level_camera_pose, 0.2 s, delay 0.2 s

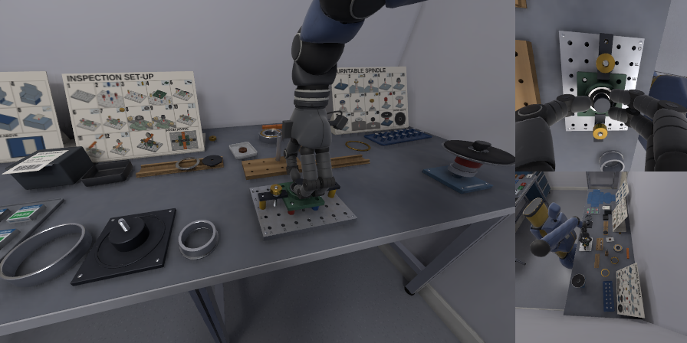R 98 253 312, 2 100 -8, 22 -8 -97, 26, tips 0 -26 158, 15 22 161, -15 22 160. Base. Head -3 34. Camera 316, 0 56 83, 100 0 0
R525563328502600492522492403026t500500500i500500500m500500500 B500500500 E500500

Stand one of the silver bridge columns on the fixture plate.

R524559328502600492522492403033t500498500i500504500m500505500
